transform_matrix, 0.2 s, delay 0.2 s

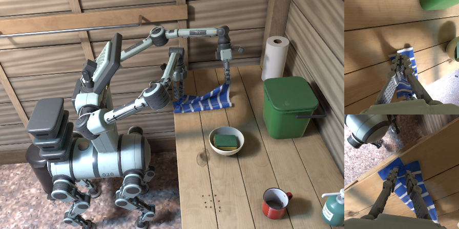R 476 72 900, 0 0 -100, 70 72 0, 22. L 727 94 944, 7 -39 -92, 2 -92 39, 2. Camera 454 -1218 1935, -1 74 -67, 100 -4 -7
right matrix: -0.716 0.698 -0.002 0.476 0.698 0.716 -0.003 0.072 -0.001 -0.003 -1.000 0.900; gripper: 0.022
left matrix: 0.997 0.025 0.072 0.727 0.051 -0.921 -0.386 0.094 0.057 0.388 -0.920 0.944; gripper: 0.002

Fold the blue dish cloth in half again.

right matrix: -0.874 0.486 -0.001 0.476 0.486 0.874 -0.004 0.081 -0.001 -0.004 -1.000 0.901
left matrix: 0.997 0.024 0.072 0.726 0.050 -0.921 -0.386 0.094 0.057 0.389 -0.919 0.945; gripper: 0.000
